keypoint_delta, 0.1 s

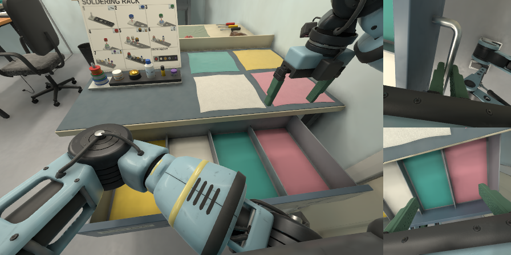R 260 229 302, 0 100 0, 99 0 12, 110. L 113 438 38, -2 98 20, 13 20 -97, 12. Base. Head -7 49. Camera 1153, 0 75 66, 100 0 0

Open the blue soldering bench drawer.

R500500500 L501501495499499500501501491
